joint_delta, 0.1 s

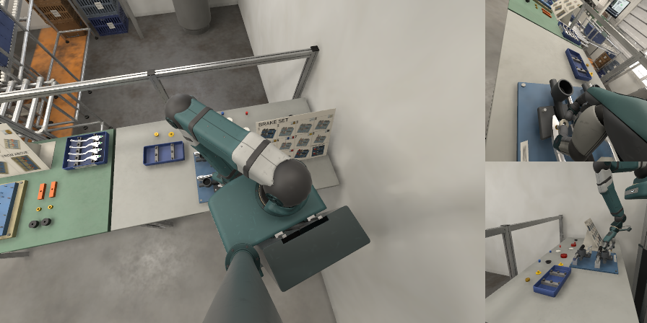R joints -28 84 131 -66 0, 279 134 93, -10 -5 -99, 88 46 -11, 5, tips 18 32 107, 18 60 108, 6 45 65. Torso joints 993. Base. Head -25 68. Camera -9 149 1069, 34 -16 -93, -42 -91 0

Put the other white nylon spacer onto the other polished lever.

R501505496499499495t500502498i500495498m500500500 B500500500
